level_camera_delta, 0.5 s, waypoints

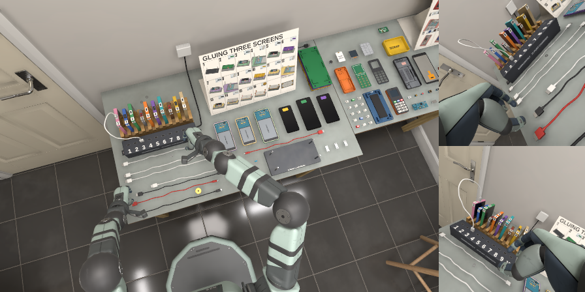R -99 1025 289, -38 92 -12, -27 1 96, 13, tips 12 22 104, 13 57 105, 5 37 63, -8 34 55. L -320 1156 111, 7 100 2, 28 0 -96, 13, tips 12 -22 104, 13 -57 106, 5 -36 62, -8 -34 56. Base. Camera 1253, 2 96 26, 100 -2 0

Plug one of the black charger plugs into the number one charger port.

R544540456503499493499t500500500i499500500m500500500r500500500 L520537445486500552500t500500500i499501500m500500500r500500499 B500500500
